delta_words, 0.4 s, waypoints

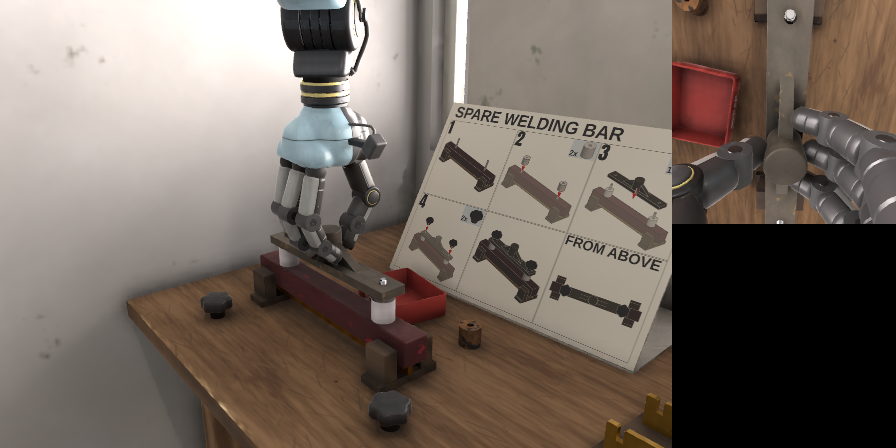R -16 289 764, 0 100 0, -82 0 -57, 29, tips 0 -26 175, 30 14 178, 0 26 178, -30 15 178. Camera 426, -1 33 94, 100 3 0

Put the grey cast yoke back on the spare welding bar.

R down 4 tipaway 0 close 15t500524491i500486494m500486496r500485494
